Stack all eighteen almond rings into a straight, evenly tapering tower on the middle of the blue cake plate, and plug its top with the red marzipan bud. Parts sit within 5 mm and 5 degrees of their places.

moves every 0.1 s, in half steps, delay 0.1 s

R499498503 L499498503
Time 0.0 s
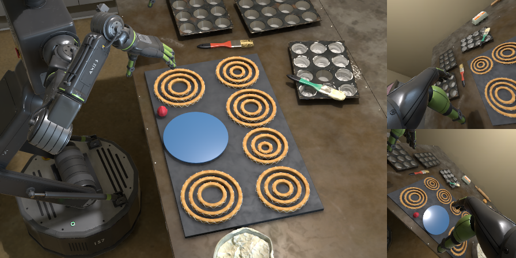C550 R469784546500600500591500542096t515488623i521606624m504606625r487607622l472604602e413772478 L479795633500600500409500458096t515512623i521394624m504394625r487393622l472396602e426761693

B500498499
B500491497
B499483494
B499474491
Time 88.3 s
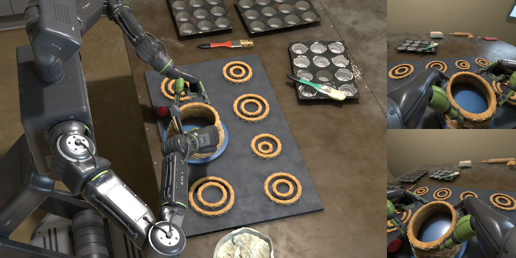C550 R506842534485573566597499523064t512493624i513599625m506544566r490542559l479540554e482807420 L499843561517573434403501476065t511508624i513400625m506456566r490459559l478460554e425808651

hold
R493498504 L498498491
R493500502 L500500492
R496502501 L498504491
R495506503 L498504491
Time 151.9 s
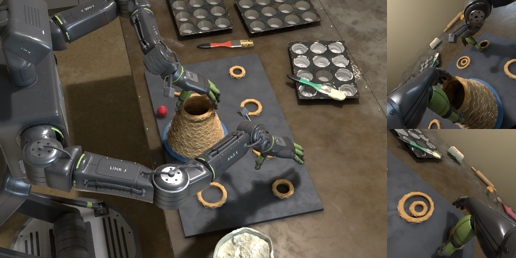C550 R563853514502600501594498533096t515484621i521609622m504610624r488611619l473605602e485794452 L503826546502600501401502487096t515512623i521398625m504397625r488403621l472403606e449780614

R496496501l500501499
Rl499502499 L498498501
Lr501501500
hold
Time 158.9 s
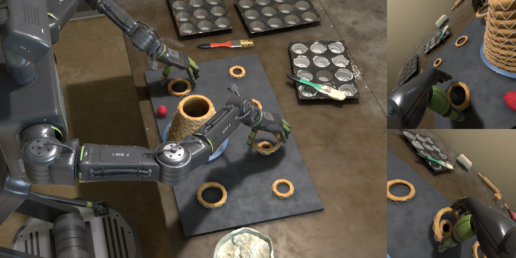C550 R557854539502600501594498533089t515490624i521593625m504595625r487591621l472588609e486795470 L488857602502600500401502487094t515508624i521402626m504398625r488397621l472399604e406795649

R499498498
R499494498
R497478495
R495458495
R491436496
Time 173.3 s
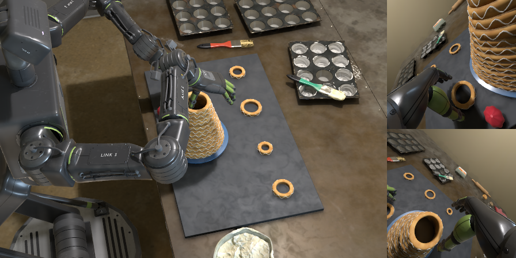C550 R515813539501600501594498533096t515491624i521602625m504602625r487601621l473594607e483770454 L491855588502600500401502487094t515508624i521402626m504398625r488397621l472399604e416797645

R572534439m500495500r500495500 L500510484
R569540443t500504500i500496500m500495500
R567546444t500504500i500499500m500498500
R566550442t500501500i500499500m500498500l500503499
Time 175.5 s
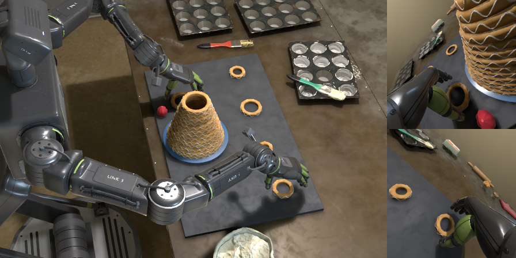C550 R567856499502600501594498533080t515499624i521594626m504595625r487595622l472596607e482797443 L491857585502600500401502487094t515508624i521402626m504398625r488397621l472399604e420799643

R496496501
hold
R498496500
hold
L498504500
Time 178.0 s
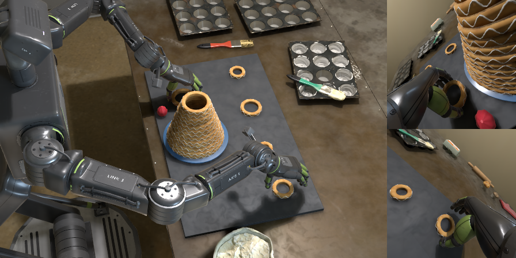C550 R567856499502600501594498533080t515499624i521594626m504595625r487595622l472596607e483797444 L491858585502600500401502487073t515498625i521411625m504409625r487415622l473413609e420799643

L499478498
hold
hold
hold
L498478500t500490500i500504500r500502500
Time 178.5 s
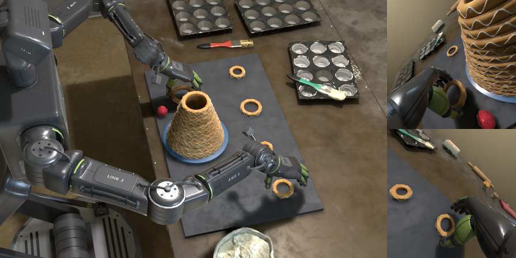C550 R567856499502600501594498533080t515499624i521594626m504595625r487595622l472596607e482797443 L491855585502600500401502487073t515498625i521411625m504409625r487415622l473413609e420798643

L500456498
L499432494e506464499
R498498500 L499416487e511456497
Re501504504 L501404480e516454492
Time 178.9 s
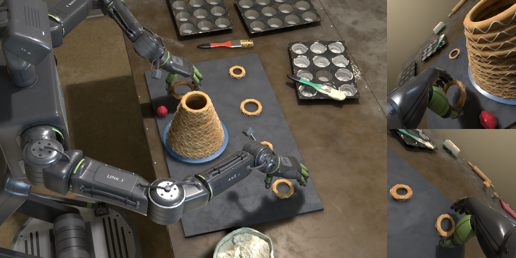C550 R567856499502600501594498533080t515499624i521594626m504595625r487595622l472596607e482797443 L492847584502600500401502487073t515498624i521411625m504409625r487415622l473413609e420793643

Re501494504 L502400474e522452485
L508400465
L513406454
L517424438
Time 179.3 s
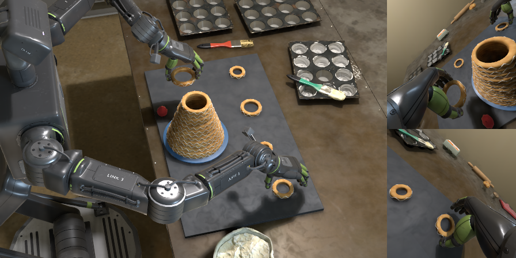C550 R567856499502600501594498533080t515499624i521594626m504595625r487595622l472596607e483796444 L493826579502600500401502487073t515498624i521411625m504409625r487415622l473413609e425783640

L522442425
L526464410
L528482402e568478424
L524502411e556486429
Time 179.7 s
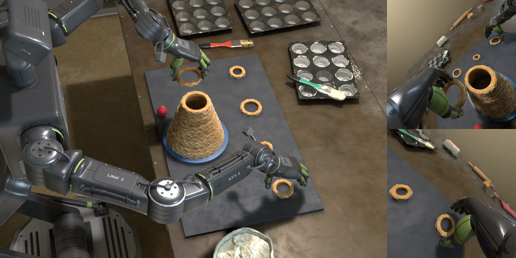C550 R567856499502600501594498533080t515499624i521594626m504595625r487595622l472596607e483796444 L498813563502600500401502487073t515498624i521411625m504409625r487415622l473413609e438776628

L517512428
L512516451
L505516472
L500508490
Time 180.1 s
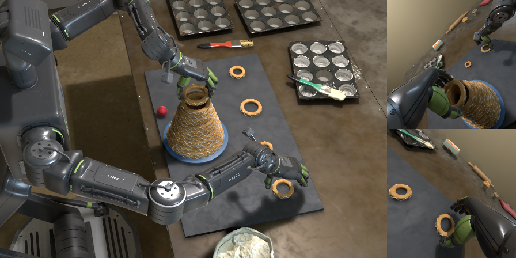C550 R567856499502600501594498533080t515499624i521594626m504595625r487595622l472596607e483796444 L502815547502600501401502487073t515498624i521411625m504409625r487415622l473413609e448774615

hold
L498498501
hold
hold
hold
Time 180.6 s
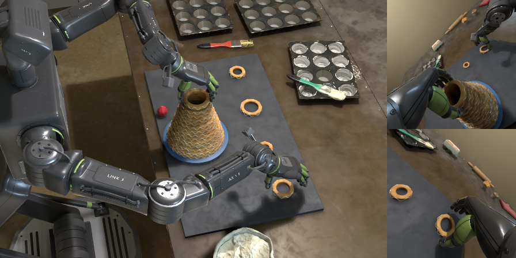C550 R567856499502600501594498533080t515499624i521594626m504595625r487595622l472596607e483796444 L503817545502600500401502487073t515498624i521411625m504409625r487415622l473413609e449775614

hold
L497496503
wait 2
Lt499491500
hold
L496500501
L493500502
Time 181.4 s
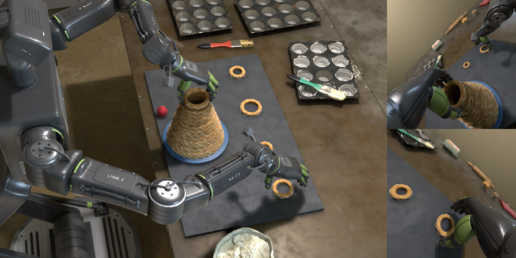C550 R567856499502600501594498533080t515499624i521594626m504595625r487595622l472596607e483796444 L503817545502600500401502487073t514499624i521411625m504409625r487415622l473413609e449775614

L495502503
L498504501
hold
L498502501
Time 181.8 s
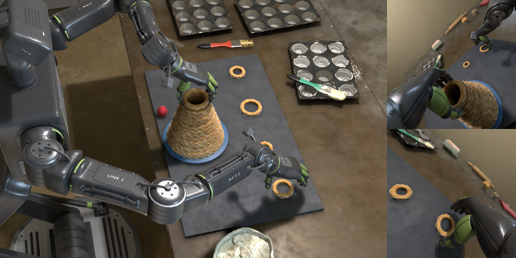C550 R567856499502600501594498533080t515499624i521594626m504595625r487595622l472596607e483796444 L502818546502600500401502487073t514499624i521411625m504409625r487415622l473413609e449776614

Lt500495500i500502500m500502500r500501500
L497498503t499500500i500501500m500501500r500501500
L497496503t500502500i500498500m500498500r500498500l500499500
Lt500504500i500495500m500495500r500495500l501498500
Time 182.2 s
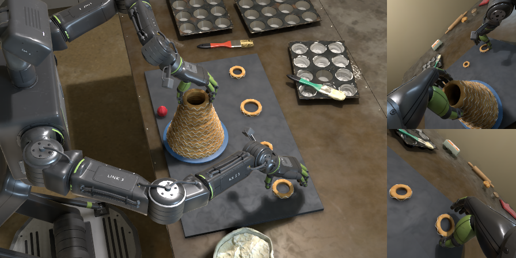C550 R567856499502600501594498533080t515499624i521594626m504595625r487595622l472596607e483796444 L502818546502600500401502487076t514500624i521411625m504409626r487415622l473413609e449776614

Lt501509500i500487500m500489500r500483500l500491497
Lt501515497i500482497m500483498r500477498l500484493
Lr500482498
Lt500506498l499490495
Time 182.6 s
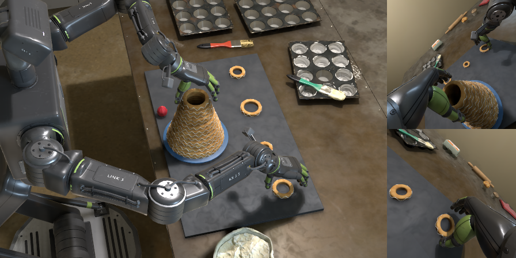C550 R567856499502600501594498533080t515499624i521594626m504595625r487595622l472596607e483796444 L502818546502600500401502487096t515514622i521393623m503393624r487392620l473398603e448776614

L498486500l499494497
L500472500
L509454506
L519442515t500498501i500503502m501503502r500503502l500504503
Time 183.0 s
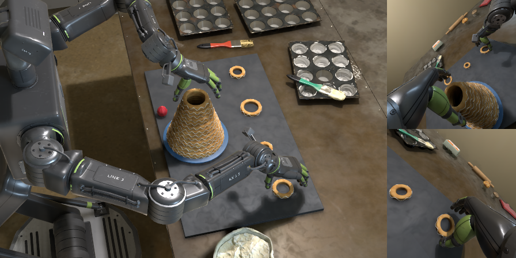C550 R567856499502600501594498533080t515499624i521594626m504595625r487595622l472596607e483796444 L503813546502600500401502487096t515515621i521391622m503390624r487390620l472392600e448773614

L543450533t500495501i499500500m501502500r500505502e493480502
L566466551t500494502i500503501r500505501l500504503e495492505
L580496562t500493502i500505502m500505501r500505500e499508506
L582522561t500494501i500509502m500509501r500504500l501502501
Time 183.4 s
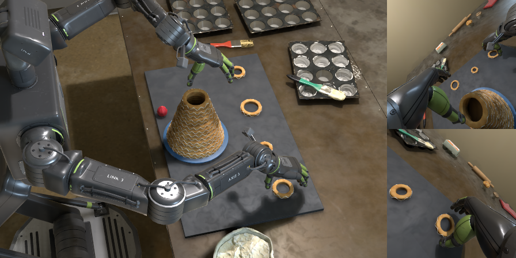C550 R567856499502600501594498533080t515499624i521594626m504595625r487595622l472596607e483796444 L514805554502600500401502487096t515511623i521393623m504393624r487396622l472397603e447771614

L577544556t500501500i500501500m500499500r500501500
L570556550t500498500i500504500m500503500r500502500l500502501
L563566546i500502500m500503500r500503500
L558574543
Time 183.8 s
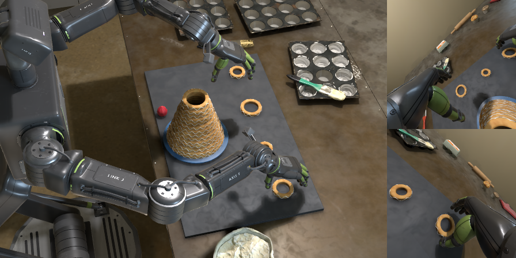C550 R567856499502600501594498533080t515499624i521594626m504595625r487595622l472596607e483796444 L531815565501600500401501487094t515507624i521399625m504397625r487399622l473401605e449777614

L554580540
L551584537e512546482
L542592531e513544480
L532598522
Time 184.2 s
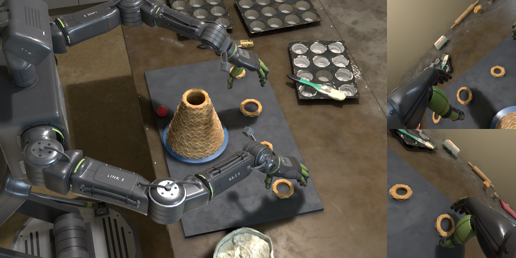C550 R567856499502600501594498533080t515499624i521594626m504595625r487595622l472596607e483796443 L543833574501600500401501487089t515505624i521401625m504401625r487401622l472402606e452786611

L523596516
L516582512
L507566506
L501548502
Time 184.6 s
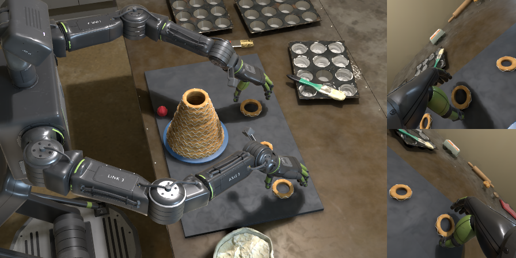C550 R567856499502600501594498533080t515499624i521594626m504595625r487595622l472596607e483796443 L548852577501600500401501487089t515505624i521401625m504401625r487401622l472402606e453797607

L498526500
hold
hold
hold
L496512501
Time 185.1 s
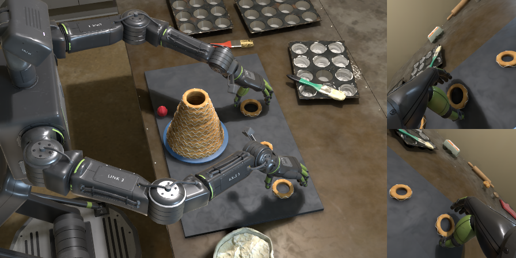C550 R567856499502600501594498533080t515499624i521594626m504595625r487595622l472596607e483796443 L548857577502600500401502487089t515505624i521401625m504401625r487401622l472402606e453800606

L496526499t500497500i500502500m500501500r500502500l500501500
L496528499t500492502i500504501m500502501
L496520501t500496500i500504500m500504500r500504500l500501501
L497512503t500495500i500503500m500502500
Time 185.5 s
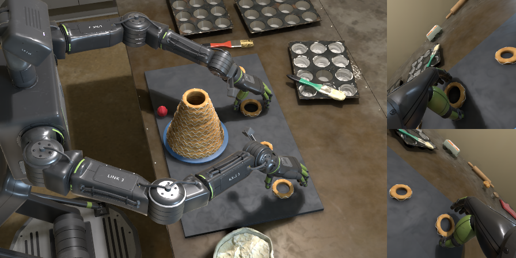C550 R567856499502600501594498533080t515499624i521594626m504595625r487595622l472596607e483796443 L548862577502600500401502487085t515502624i521403625m504402625r487402622l473406607e453803606

L498508501t500499500i500503500m500504500r500504500l499505502
Lt500489500i500512500m500512500r500512500l500509502
L496504501t500488500i500512500r500512500l500509502
L498506501i500511500m500512500r500512500l500512500
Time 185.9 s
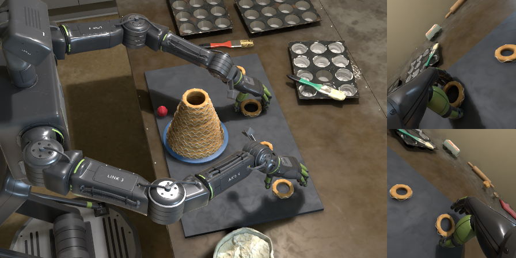C550 R567856499502600501594498533080t515499624i521594626m504595625r487595622l472596607e483796443 L548863577502600500401502487075t515499625i521410626m504409625r487409622l472410609e453804605

Lt500497500m500504500l500504500
Lt500495501i500501500m500499500r500503500
Lt501490501i500501500m500499500
hold
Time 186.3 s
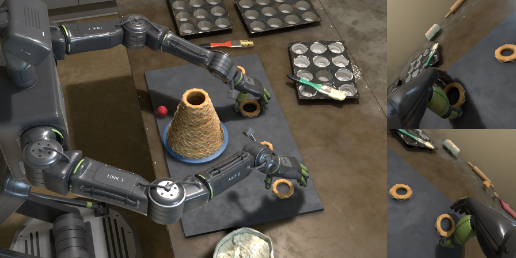C550 R567856499502600501594498533080t515499624i521594626m504595625r487595622l472596607e483796444 L548863577501600500401501487066t515497625i521417626m504415625r488420622l473418609e453804605

L496504501t501489500i500503500m500502500
L498498501
L498490501l500501500e502492500
L498478501t500491500m500504500r500501500e501486502
L498466501i500505499m500504499e501480504
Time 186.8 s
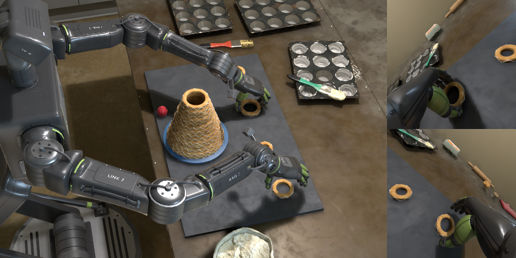C550 R567856499502600501594498533080t515499624i521594626m504595625r487595622l472596607e483796444 L548862577501600500401501487064t515495625i521416626m504414626r487420622l472419609e453802605

L498460501
L496460499
L498472500
hold
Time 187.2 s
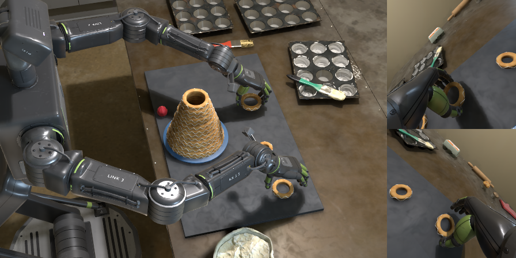C550 R567856499502600501594498533080t515499624i521594626m504595625r487595622l472596607e483796443 L548855577502600500401502487064t515495624i521417625m504415625r487420622l472419609e453799607

hold
hold
L494478499
L493454494
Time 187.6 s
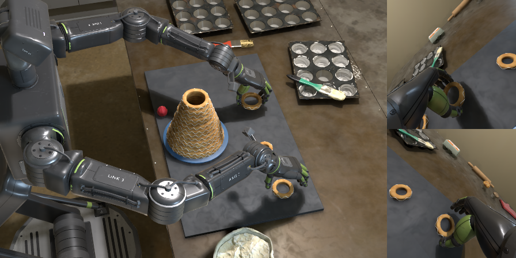C550 R567856499502600501594498533080t515499624i521594626m504595625r487595622l472596607e483796443 L548855577502600500401502487064t515495624i521417625m504415625r487420622l472419609e453798607

L484430490
L471418483
L460408478
L451408474e489448520
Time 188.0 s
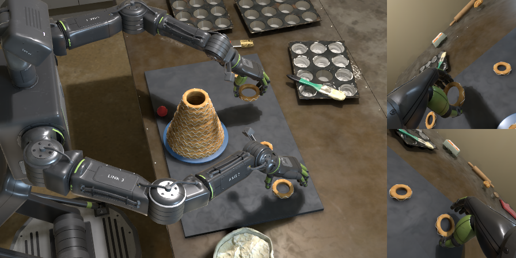C550 R567856499502600501594498533080t515499624i521594626m504595625r487595622l472596607e483796443 L543837573502600500401502487064t515495624i521417625m504415625r487420622l472419609e452790611

L441414471
L436420466
L433426461
L432432459
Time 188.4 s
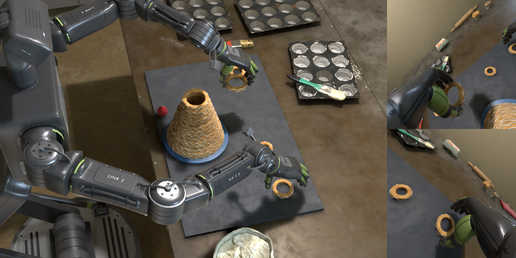C550 R567856499502600501594498533080t515499624i521594626m504595625r487595622l472596607e483796443 L531820566503600500401503487064t515495624i521417625m504415625r487420622l472419609e448780616

L427436452
L422442446
L419454443e498466493
L420470446t498491500i499504500e500470490
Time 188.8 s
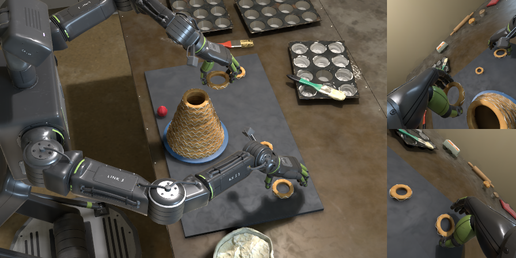C550 R567856499502600501594498533080t515499624i521594626m504595625r487595622l472596607e483796443 L515808555503600500401503487064t515495624i521417625m504415625r487420622l472419609e447773616

L429496452e502486492
L444520460
L467528476
L484526490
